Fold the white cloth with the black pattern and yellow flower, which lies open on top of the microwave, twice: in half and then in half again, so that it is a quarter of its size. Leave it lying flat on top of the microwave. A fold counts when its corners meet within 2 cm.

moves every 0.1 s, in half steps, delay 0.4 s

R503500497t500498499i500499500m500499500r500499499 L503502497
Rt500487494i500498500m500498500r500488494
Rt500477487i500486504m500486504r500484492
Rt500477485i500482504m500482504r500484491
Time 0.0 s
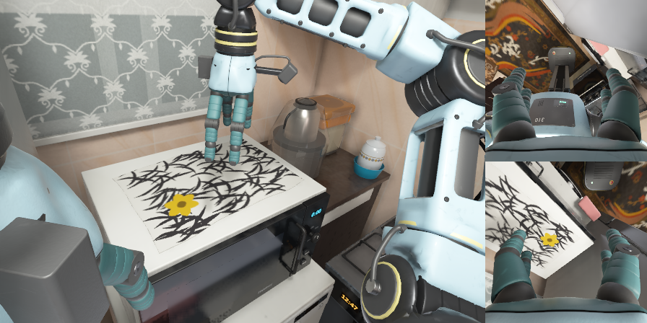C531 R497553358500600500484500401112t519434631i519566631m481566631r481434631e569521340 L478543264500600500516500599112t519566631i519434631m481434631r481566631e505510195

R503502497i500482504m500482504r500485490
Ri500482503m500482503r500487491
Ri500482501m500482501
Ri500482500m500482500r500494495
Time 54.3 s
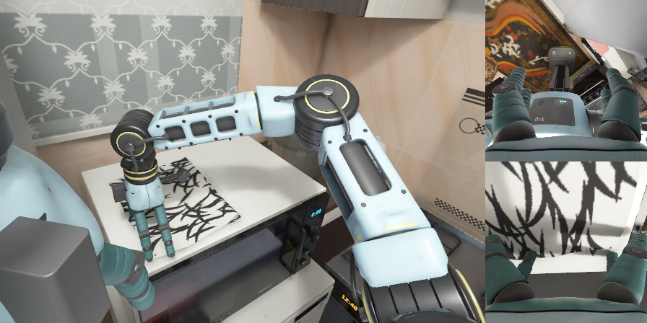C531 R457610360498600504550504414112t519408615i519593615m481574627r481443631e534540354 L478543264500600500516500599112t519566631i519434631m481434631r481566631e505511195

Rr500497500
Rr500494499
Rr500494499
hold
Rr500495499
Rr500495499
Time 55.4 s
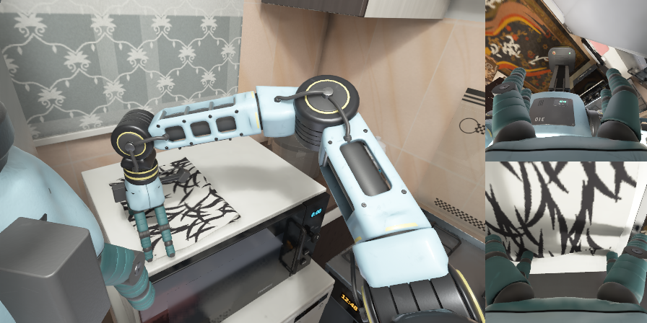C531 R457610360498600503550504414112t519408615i519593615m481574627r481436631e534540354 L478543264500600500516500599112t519566631i519434631m481434631r481566631e505511195

hold
R502492498
R502478500
R507466514500496500500
R514462532498492498500
R524468558497490497500
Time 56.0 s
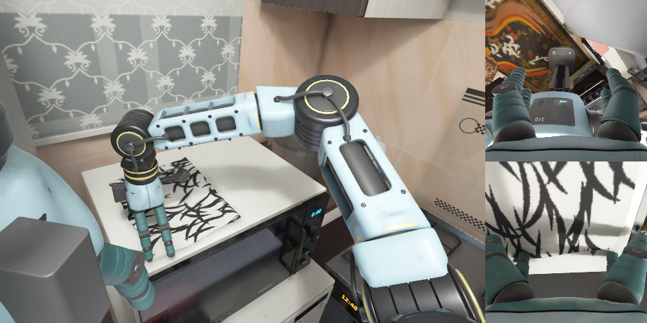C531 R457610360498600503550504414112t519408615i519593615m481574627r481431630e534540354 L478543264500600500516500599112t519566631i519434631m481434631r481566631e505511195

R530478578497488497500
R534488589497490497500
R532494587498492498500
R531498576498494498500
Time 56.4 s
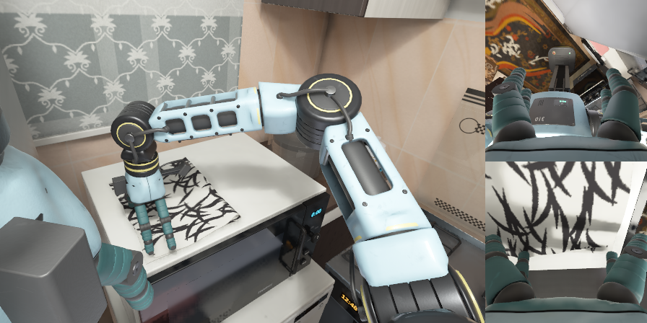C531 R458606362498600503552504415112t519408615i519593615m481574628r481431630e535540354 L478543264500600500516500599112t519566631i519434631m481434631r481566631e505511195

R525500563
R518500541
R510500521502498498500
hold
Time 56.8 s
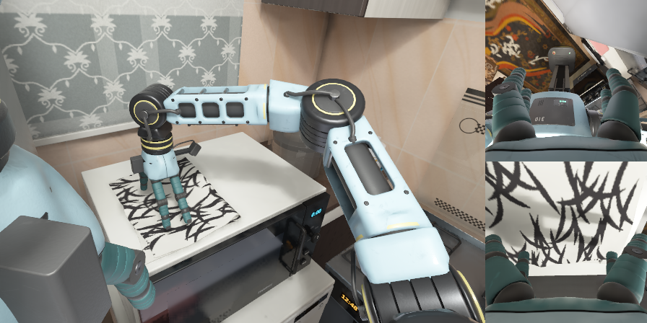C531 R462603375499600500557501418112t519408615i519593615m481573628r481431630e537542356 L478543264500600500516500599112t519566631i519434631m481434631r481566631e505511195

hold
hold
hold
Ri500495504m500493503r500489494
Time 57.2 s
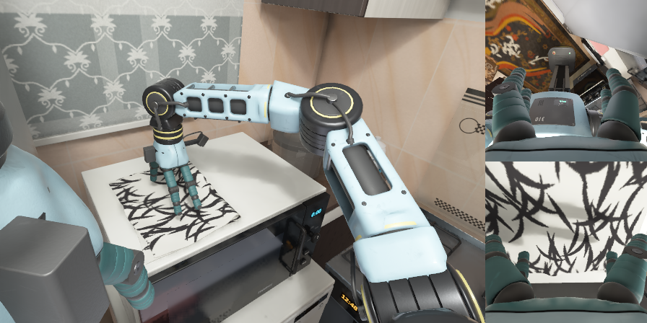C531 R465603383500600500558500419112t519408615i519593615m481573628r481431630e537544357 L478543264500600500516500599112t519566631i519434631m481434631r481566631e505511195

Ri500488510m500490504r500484491
Ri500489508m500483506r500484490
Ri500485511m500483506r500486490
Ri500484510m500482505r500490492
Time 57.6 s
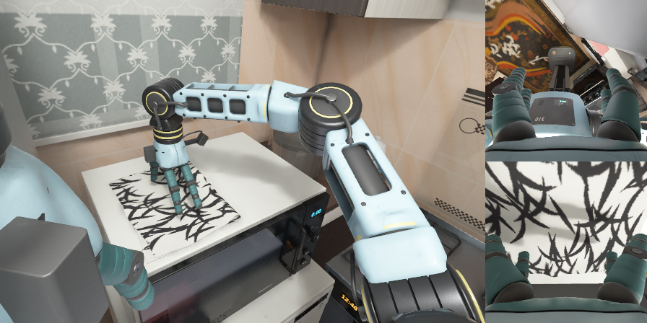C531 R465603384500600500559500419112t519408615i519593615m481573628r481431630e537544357 L478543264500600500516500599112t519566631i519434631m481434631r481566631e505511195

Ri500484509m500482503
Ri500483508m500482502
Ri500483507m500482501
Ri500482506m500482500
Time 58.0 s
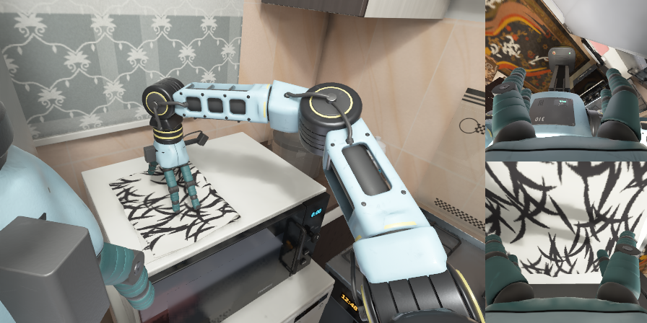C531 R465603384500600500558500419112t519408615i519580625m481557634r481413619e537544357 L478543264500600500516500599112t519566631i519434631m481434631r481566631e505511195

Ri500482505m500482499
Ri500485503m500486498
Ri500488502m500489498
Ri500491501m500492498
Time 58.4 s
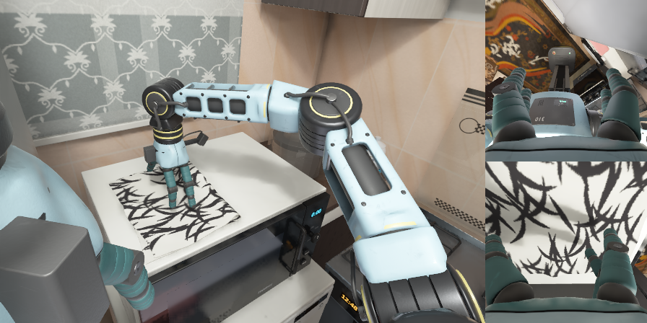C531 R465603384500600500558500419112t519408615i519561635m481537636r481409615e537544357 L478543264500600500516500599112t519566631i519434631m481434631r481566631e505511195

Ri500492500m500493497
Ri500494500
R503504497i500494500m500496497
R503510497i500494499
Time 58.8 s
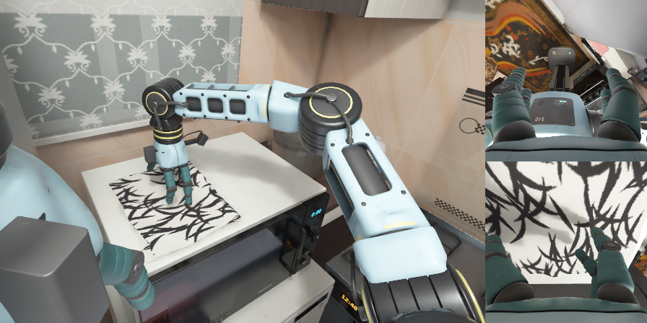C531 R465603384500600500558500419112t519408615i519544639m481521635r481409615e537544357 L478543264500600500516500599112t519566631i519434631m481434631r481566631e505511195

R503514497i500494499
R503516497i500495499
R503516497i500494499
R503516497i500494499
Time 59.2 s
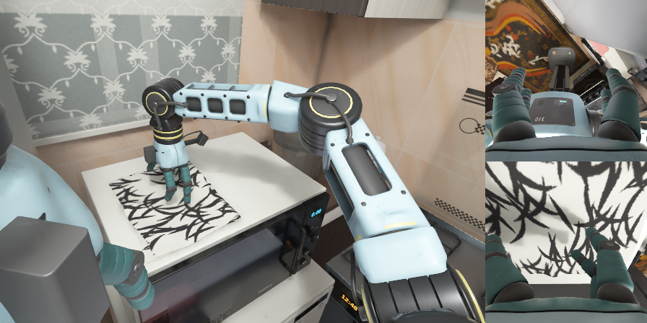C531 R465603384500600500558500419112t519408615i519537639m481515632r481409615e537544357 L478543264500600500516500599112t519566631i519434631m481434631r481566631e505511195

R503514497i500494499
R502514498i500495498
R502512498i500495498
R503512497i500496498
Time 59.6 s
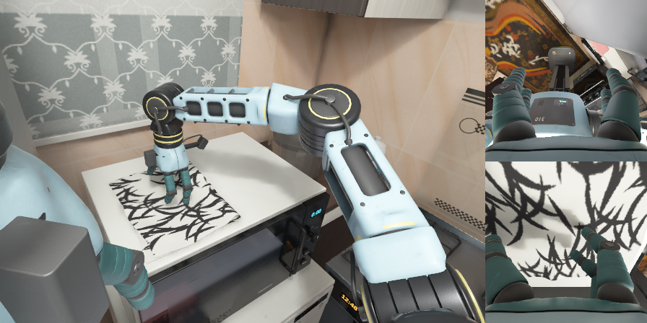C531 R465606384500600500559500419106t519408615i519530638m481514631r481409615e537544357 L478543264500600500516500599112t519566631i519434631m481434631r481566631e505511195

R503510497i500495498
R503510497i500495498
R503512497i500494497
R502514498i500494497
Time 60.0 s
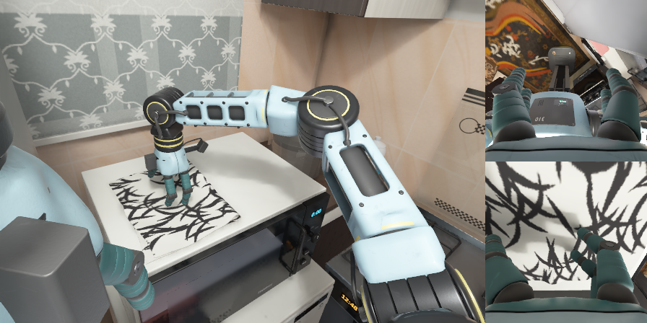C531 R465608384501600500559500419099t519408615i519523636m481514631r481409615e537545357 L478543264500600500516500599112t519566631i519434631m481434631r481566631e505511195

Ri500494497
hold
R500508500500500502500
R502508500
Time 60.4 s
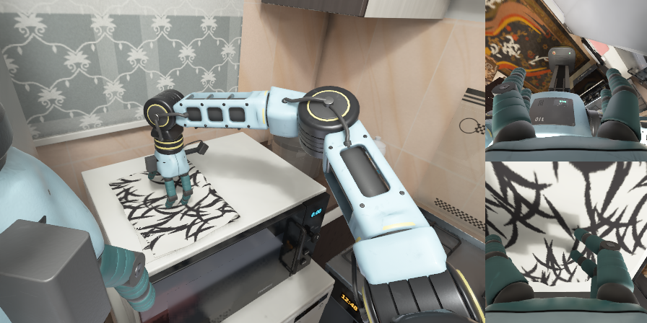C531 R465609383501600500558500419095t519408615i519519633m481514631r481409615e537545357 L478543263500600500516500599112t519566631i519434631m481434631r481566631e505511195

hold
hold
R510508484
R517508467
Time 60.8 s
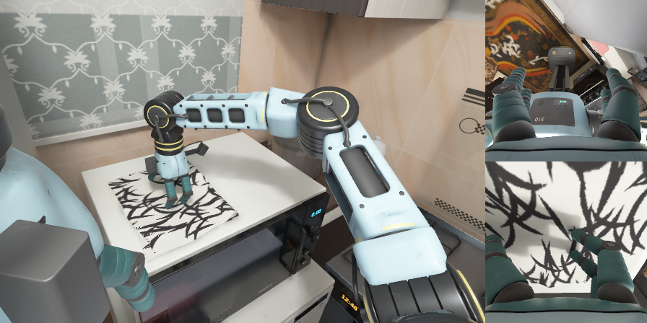C531 R465610383500600500558500419091t519408615i519515631m481514631r481409615e537546357 L478543264500600500516500599112t519566631i519434631m481434631r481566631e505511195

R527506449m500501501e542510513
R534506438
R536506436
R533506440
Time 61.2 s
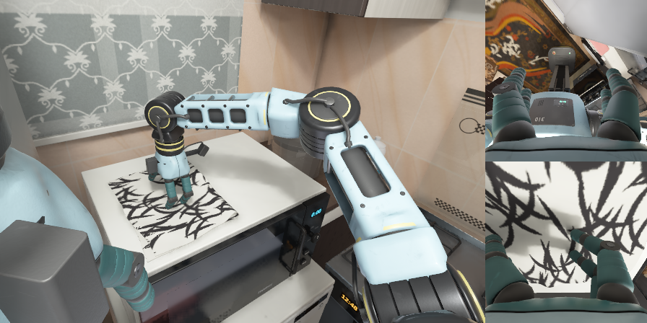C531 R466610383500600500558500419088t519408615i519512630m481512630r481409615e537546358 L478543264500600500516500599112t519566631i519434631m481434631r481566631e505511195

R524506456
hold
hold
hold
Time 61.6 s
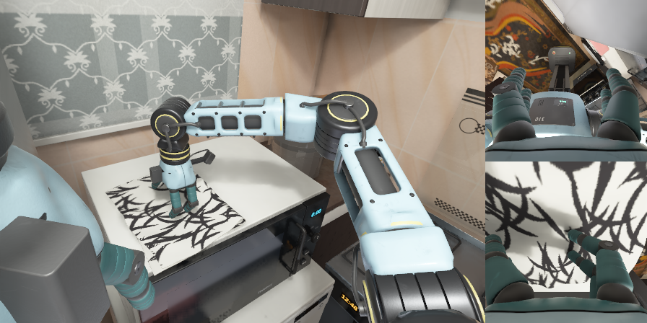C531 R471610373499600501558501419086t519408615i519510630m481510630r481409615e547548360 L478543264500600500516500599112t519566631i519434631m481434631r481566631e505511195

hold
hold
R508506491500504500500
R511506486500510500500
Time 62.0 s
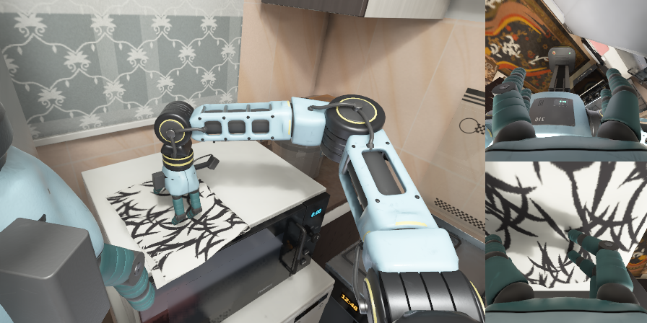C531 R472610370499600500558501419086t519408615i519510630m481510630r481409615e548549360 L478543264500600500516500599112t519566631i519434631m481434631r481566631e505511195

R514506483500514500500
R514506483500514500500
R511506486
R508506490500506498500
hold
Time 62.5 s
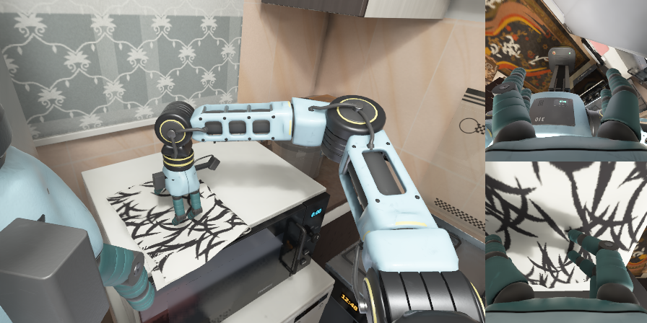C531 R473610370500600500557500418086t519408615i519510630m481510630r481409615e549549361 L478543264500600500516500599112t519566631i519434631m481434631r481566631e505511195

hold
hold
hold
R506486493
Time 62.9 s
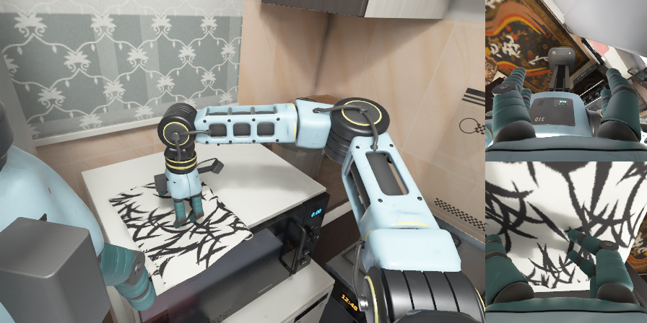C531 R474610368500600500551500414086t519408615i519510629m481510630r481409615e551550361 L478543264500600500516500599112t519566631i519434631m481434631r481566631e505511195

R506468483502498500500
R509458457507494506500
R516462428514490509500
R520474406516488512500
R523486394516488510500
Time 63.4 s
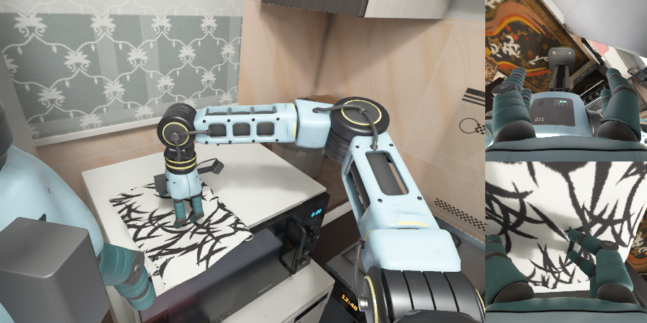C531 R474610368500600500551500414087t519408615i519511630m481511630r481409615e551550361 L478543264500600500516500599112t519566631i519434631m481434631r481566631e505511195

R526496391516490512500e517498497
R526504391518494512500e511492496
R529514394519496514500
R531528402521498515500
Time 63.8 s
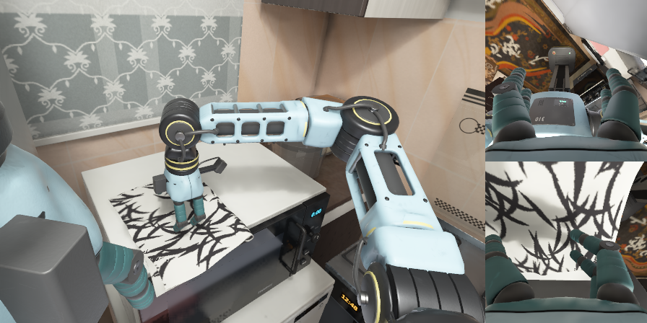C531 R476604359496600506555507416089t519408615i519513631m481514631r481409615e555549361 L478543264500600500516500599112t519566631i519434631m481434631r481566631e505511195

R529552424523500517500
R523576450523500517500
R511590478522498519500
R500588500523498517500
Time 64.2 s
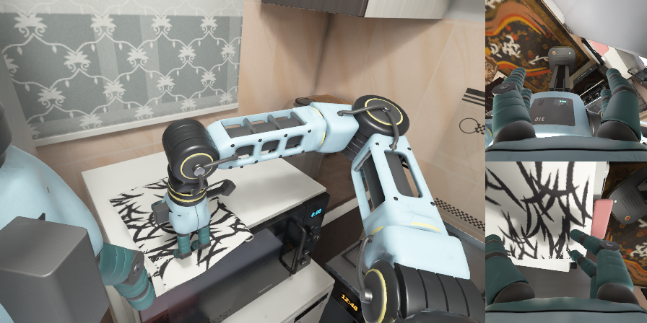C531 R479603342489598516557520420089t519408615i519513631m481514631r481408615e557548360 L478543264500600500516500599112t519566631i519434631m481434631r481566631e505511195

R486564515517498514500
R480536526
R483504521501500504500
R491480512496500499500
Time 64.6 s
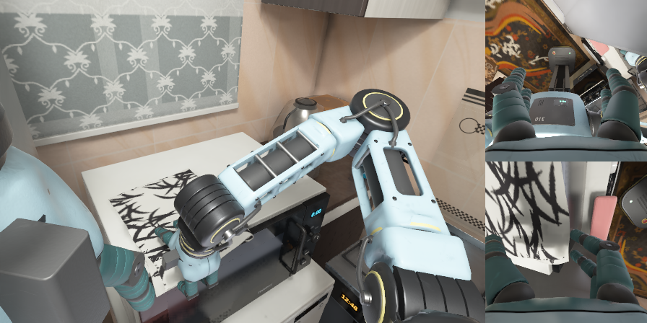C531 R482613334480593530554536424089t519408615i519513631m481514631r481408615e555546359 L478543264500600500516500599112t519566631i519434631m481434631r481566631e505511195

R497466505491500494500
R500460502490500492500
R498456500488500491500
R498456500490500492500
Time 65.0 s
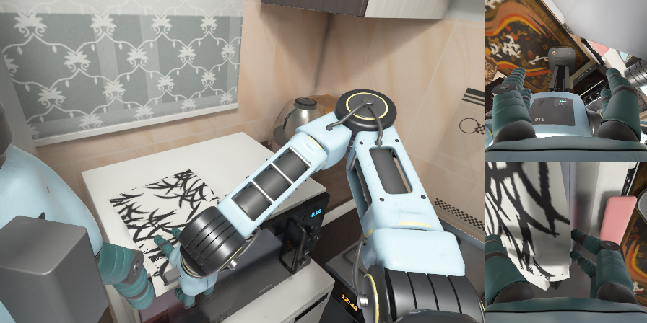C531 R480621337475590536553544427089t519408615i519513631m481514631r481408615e552546360 L478543264500600500516500599112t519566631i519434631m481434631r481566631e505511195

R498458502
R497462503497500497500
R500474502
hold
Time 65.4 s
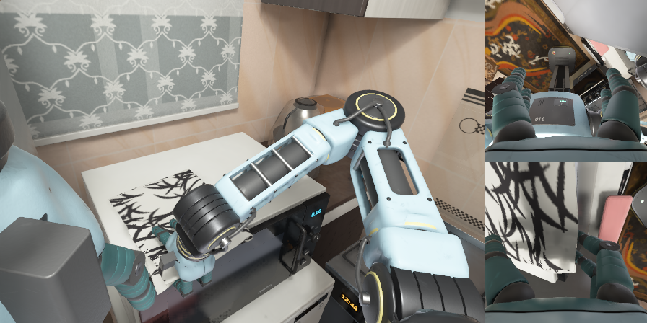C531 R479614338478593530554537425089t519408615i519513631m481514631r481408615e555546359 L478543264500600500516500599112t519566631i519434631m481434631r481566631e505511195

R502494500
hold
hold
hold
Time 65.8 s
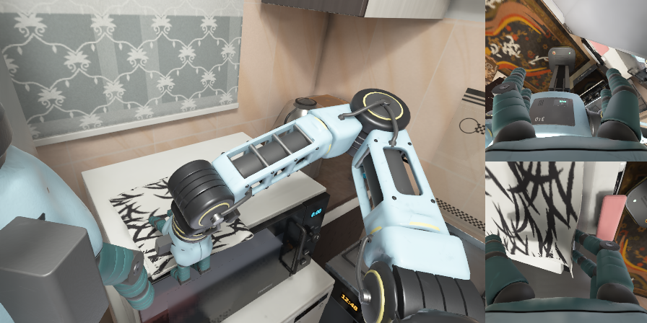C531 R478608339480594528555534424089t519408615i519513631m481514631r481408615e556545359 L478543264500600500516500599112t519566631i519434631m481434631r481566631e505511195

Rt500505505r500504504
Rt500517512r500514510
Rt500523514r500515511
Rt500517510r500514509
Rt500528510r500516509
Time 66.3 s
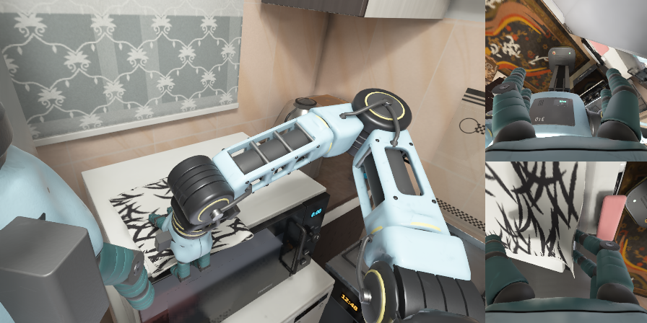C531 R478608339480594528555534424089t519408615i519513631m481514631r481408615e556545359 L478543264500600500516500599112t519566631i519434631m481434631r481566631e505511195

Rt500531508r500517508
Rt500532506r500517507
Rt500532501r500517506
Rt500531497r500518505
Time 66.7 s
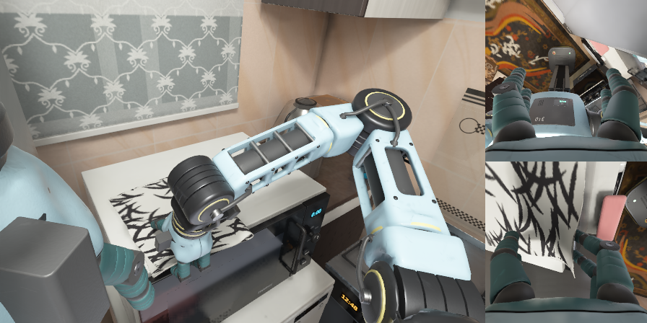C531 R478608339480594528555534424068t519429629i519513631m481514631r481423626e556545359 L478543264500600500516500599112t519566631i519434631m481434631r481566631e505511195

Rt500531494r500518504
Rt500529490r500518503
Rt500522490r500518502
Rt500513493r500518500
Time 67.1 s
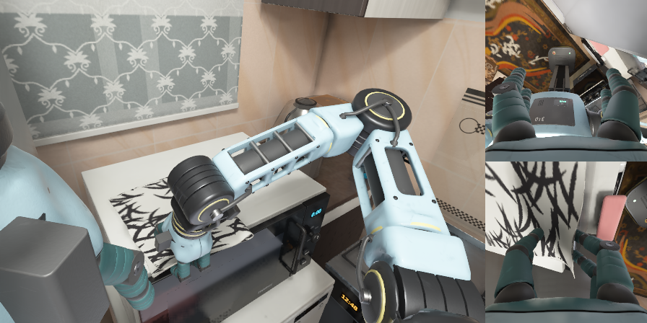C531 R478608339480594528555534424034t519463636i519513631m481514631r481439633e556545359 L478543264500600500516500599112t519566631i519434631m481434631r481566631e505511195

Rr500518500
Rr500518498
Rr500501499
Rr500507498
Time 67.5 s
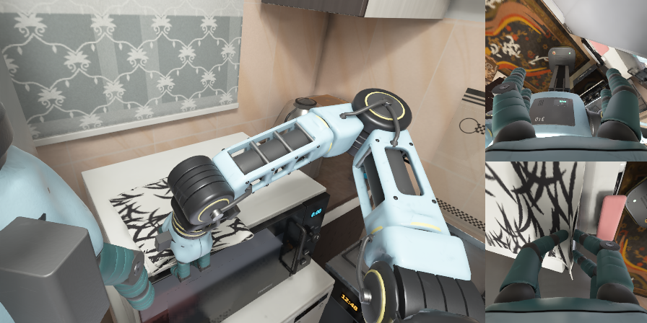C531 R478608339480594528555534424000t519498628i519515631m481514631r481459638e556545359 L478543264500600500516500599112t519566631i519434631m481434631r481566631e505511195

Rr500515496
hold
Rr500516495
Rr500510496
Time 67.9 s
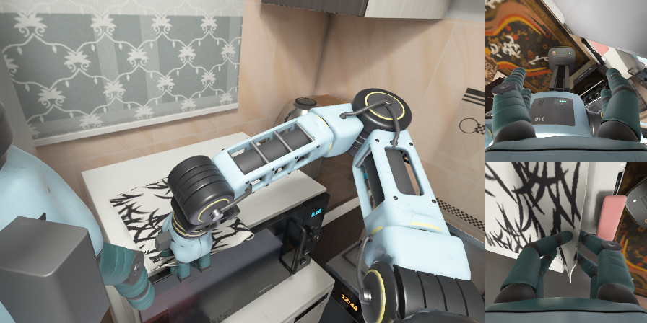C531 R478608339480594528555534424000t519502626i519517632m481514631r481478637e556545359 L478543264500600500516500599112t519566631i519434631m481434631r481566631e505511195

Rr500507496
Rr500506496
Rr500506496
Rr500506496
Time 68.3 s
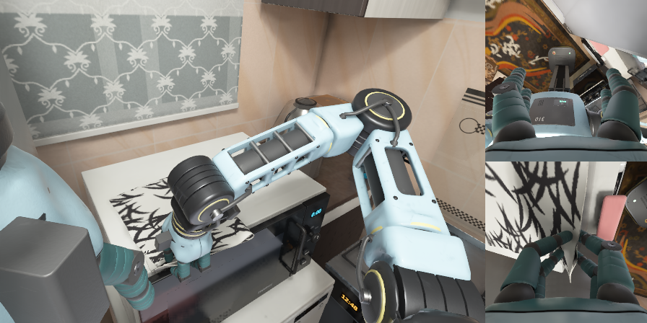C531 R478608339480594528555534424000t519502626i519517632m481514631r481492633e556545359 L478543264500600500516500599112t519566631i519434631m481434631r481566631e505511195

Rr500506495
hold
Rr500505495
Rr500506495
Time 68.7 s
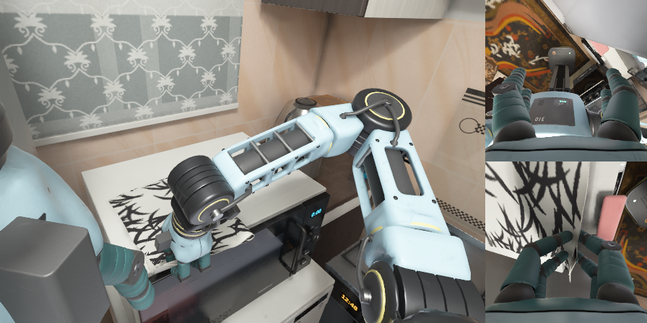C531 R478608339480594528555534424000t519502626i519517632m481516632r481498629e556545359 L478543264500600500516500599112t519566631i519434631m481434631r481566631e505511195

Rr500506495
Rr500506495
Rr500506494
Rr500506494
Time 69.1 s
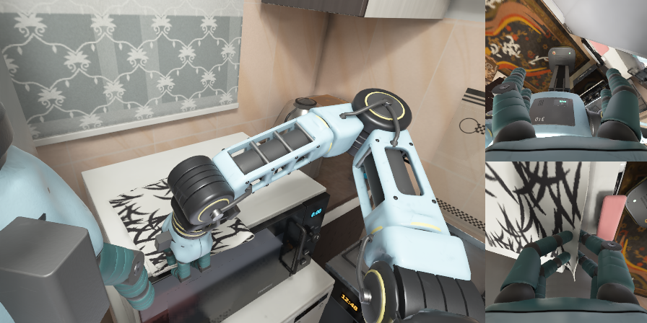C531 R478608339480594528555534424000t519502626i519517632m481517632r481500626e556545359 L478543264500600500516500599112t519566631i519434631m481434631r481566631e505511195

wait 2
R497494503484500488500
R492488510467500474500
R488484518452500465500
R485482521445500462500
R483482523443500461500
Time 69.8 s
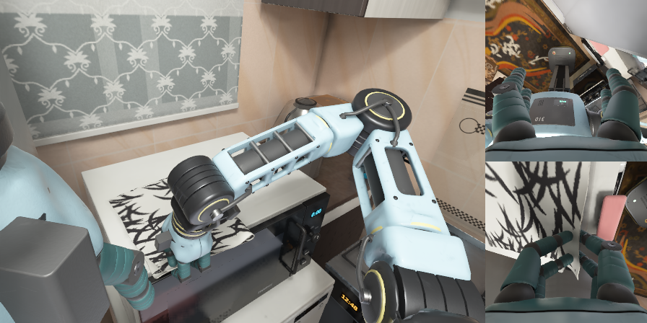C531 R478608339480594528555534424000t519502626i519518632m481518632r481504621e556545359 L478543264500600500516500599112t519566631i519434631m481434631r481566631e505511195

R483480523443500461500
R481480522443500461500
R481482522443500461500
R478484524445500462500
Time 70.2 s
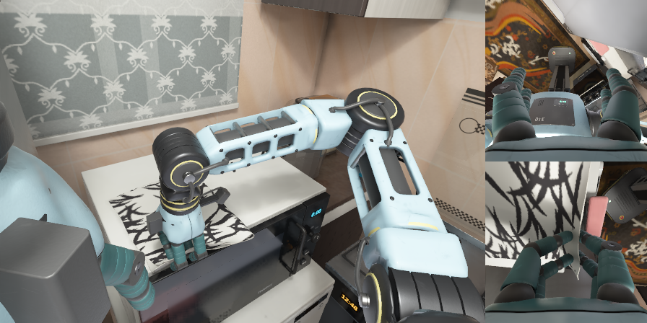C531 R477605342499600503558503419000t519502626i519518632m481518632r481504621e550545359 L478543264500600500516500599112t519566631i519434631m481434631r481566631e505511195

R476486528446500464500
R470486536455500470500
R461488549469500481500
R449488567494500499500
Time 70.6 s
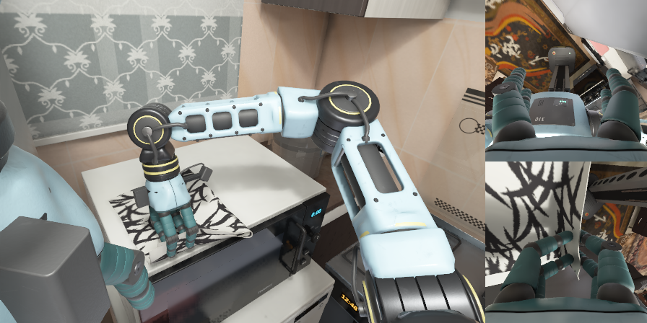C531 R475603345519595476555469422000t519502626i519518632m481518632r481504620e541543357 L478543264500600500516500599112t519566631i519434631m481434631r481566631e505511195

R439490585517500514500
R433490592535500526500
R433492594546500532500
R441494585549500531500
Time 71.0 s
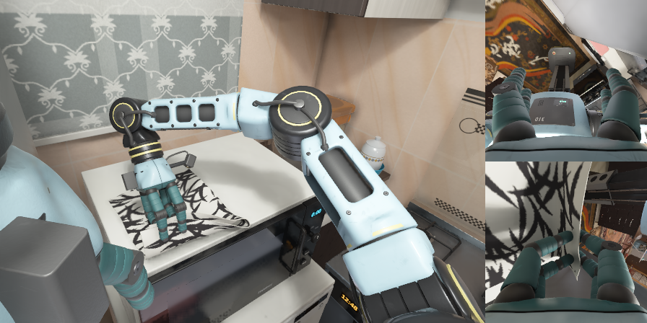C531 R470600351535581452547441434000t519503626i519518632m481518632r481504620e523546352 L478543264500600500516500599112t519566631i519434631m481434631r481566631e505511195

R451496573543500528500
R469498551533500519500
hold
R496498511511502506500
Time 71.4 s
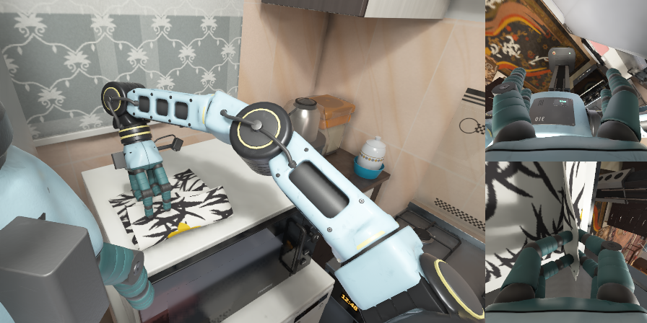C531 R458599367524590465553457427000t519502626i519518632m481518632r481504620e510550345 L478543264500600500516500599112t519566631i519434631m481434631r481566631e505511195

hold
hold
hold
hold
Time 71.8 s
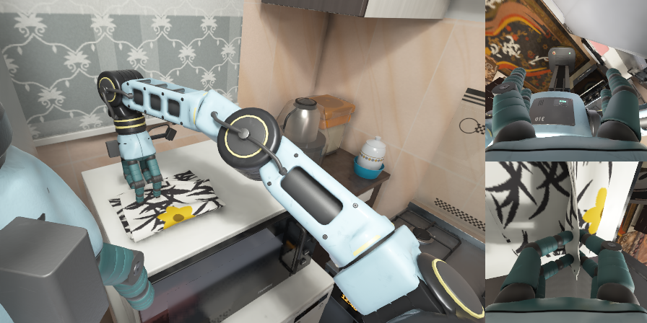C531 R452599375516596479557474422000t519502626i519518632m481518632r481504620e508550344 L478543264500600500516500599112t519566631i519434631m481434631r481566631e505511195

hold
hold
R507502495
hold
hold
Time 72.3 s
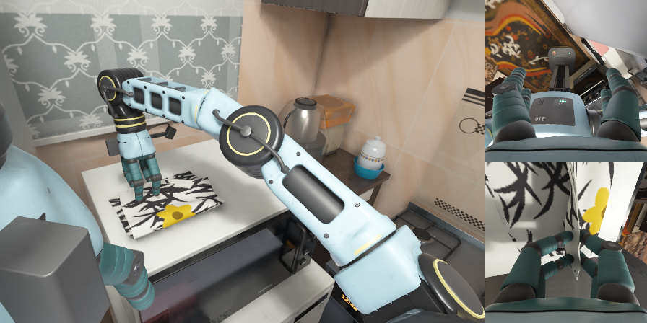C531 R452598376514597481557476421000t519502626i519518632m481518632r481504620e508550344 L478543264500600500516500599112t519566631i519434631m481434631r481566631e505511195

R505500495
hold
R503500495
hold
hold
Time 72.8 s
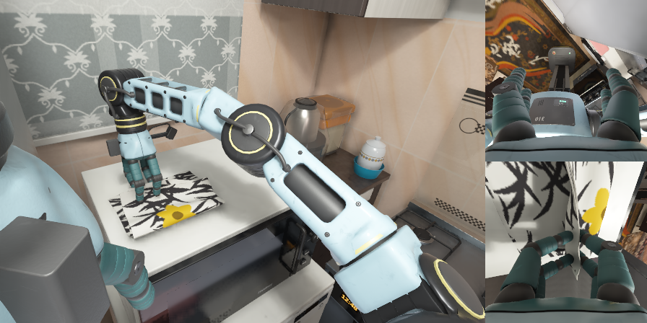C531 R452598376514597481557476421000t519502626i519518632m481518632r481504620e509549344 L478543264500600500516500599112t519566631i519434631m481434631r481566631e505511195

R494504507505496503500
R484508519510494508500
R473512529517492514500
R468516534519492514500
R471514533519492514500
R475512529517492514500e477514483
R484508519514494511500e486500489
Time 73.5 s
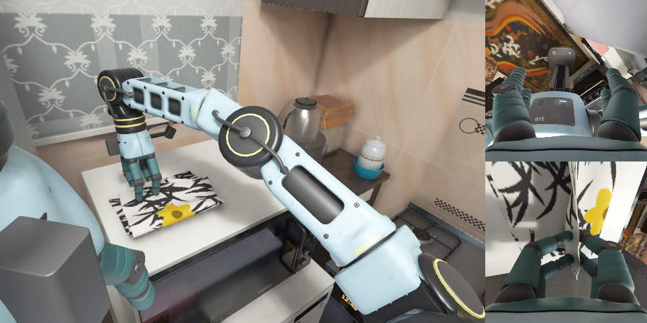C531 R451599377513598483558478421000t519502626i519518632m481518632r481504620e508551343 L478543264500600500516500599112t519566631i519434631m481434631r481566631e505511195

hold
hold
hold
hold
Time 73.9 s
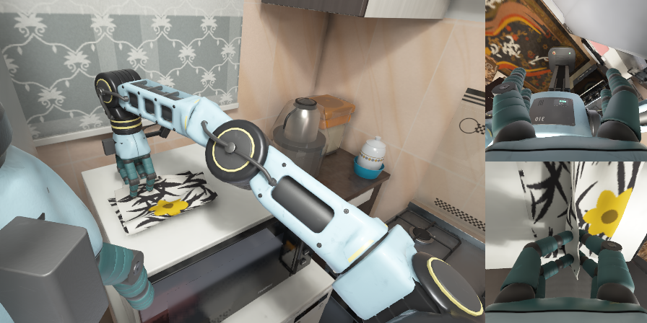C531 R445601384505600493563492423000t519502626i519518632m481518632r481504620e503554341 L478543264500600500516500599112t519566631i519434631m481434631r481566631e505511195

hold
R498508500505500503500
R493516505509500508500
R488522510512500511500
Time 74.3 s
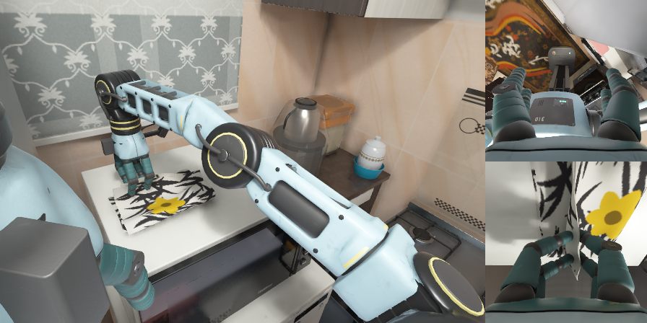C531 R444601385503600496564495423000t519502626i519518632m481518632r481504620e503554340 L478543264500600500516500599112t519566631i519434631m481434631r481566631e505511195

R488524510514500511500
R490516506510500508500
hold
hold
